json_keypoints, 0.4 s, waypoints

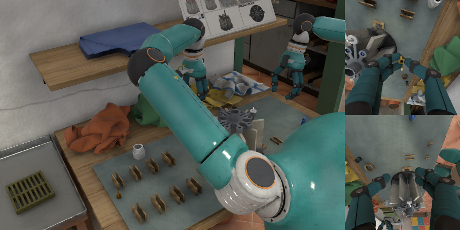R 428 -252 193, 0 26 -97, -100 0 0, 53, tips 0 -36 145, 12 35 146, -12 35 146. L 533 53 221, 0 0 -100, 98 19 1, 5, tips 0 12 146, 12 -11 146, -12 -9 147. Base. Camera -257 574 753, 74 -41 -53, -51 -86 -6
{"right": {"points": [428.0, -283.2, 308.8, 464.6, -252.1, 192.9, 391.3, -252.1, 193.0], "thumb": [0.0, -35.6, 145.3], "index": [11.5, 35.1, 146.5], "middle": [-11.5, 34.6, 146.4]}, "left": {"points": [532.7, 53.2, 341.5, 545.7, 55.8, 221.6, 520.9, 50.9, 221.4], "thumb": [0.0, 12.3, 145.8], "index": [11.5, -11.1, 146.5], "middle": [-11.5, -9.0, 146.6]}, "base": [0.0, 0.0, 0.000]}

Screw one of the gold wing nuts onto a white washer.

{"right": {"points": [428.1, -282.4, 308.8, 464.7, -251.5, 192.8, 391.1, -251.0, 193.0], "thumb": [0.0, -35.9, 145.3], "index": [11.5, 35.6, 146.4], "middle": [-11.5, 35.1, 146.3]}, "left": {"points": [505.5, 16.7, 362.8, 515.1, 19.2, 242.8, 495.5, 15.1, 242.8], "thumb": [0.0, 7.2, 144.1], "index": [11.5, -6.9, 145.3], "middle": [-11.5, -5.6, 145.4]}, "base": [0.0, 0.1, 0.000]}
